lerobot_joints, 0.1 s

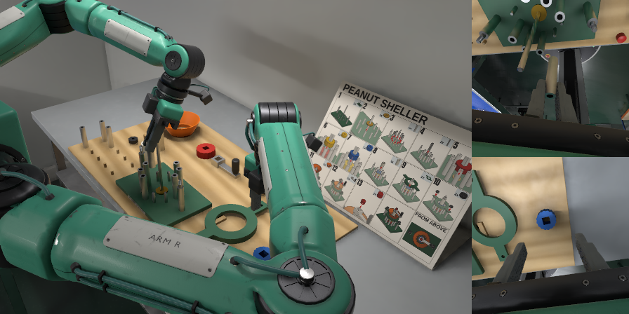R joints 90 73 -85 118 -88 94 -125, 483 -382 150, 0 0 -100, -17 -98 0, 70. L joints 107 4 -103 89 128 -95 53, 449 -58 197, -39 20 -90, -46 -89 0, 14. Torso joints 623. Camera -71 -777 723, 63 55 -54, 66 -75 1
{"right_j1.pos": 89.6, "right_j2.pos": 73.2, "right_j3.pos": -85.2, "right_j4.pos": 118.2, "right_j5.pos": -88.0, "right_j6.pos": 93.9, "right_j7.pos": -124.9, "right_grip.pos": 64, "left_j1.pos": 107.2, "left_j2.pos": 4.3, "left_j3.pos": -102.6, "left_j4.pos": 89.5, "left_j5.pos": 128.4, "left_j6.pos": -94.9, "left_j7.pos": 52.9, "left_grip.pos": 13, "t1.pos": 623.4}

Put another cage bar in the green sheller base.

{"right_j1.pos": 89.6, "right_j2.pos": 73.1, "right_j3.pos": -85.2, "right_j4.pos": 118.2, "right_j5.pos": -88.0, "right_j6.pos": 93.9, "right_j7.pos": -124.8, "right_grip.pos": 64, "left_j1.pos": 105.1, "left_j2.pos": 2.0, "left_j3.pos": -103.4, "left_j4.pos": 85.5, "left_j5.pos": 126.6, "left_j6.pos": -94.8, "left_j7.pos": 51.3, "left_grip.pos": 10, "t1.pos": 623.4}
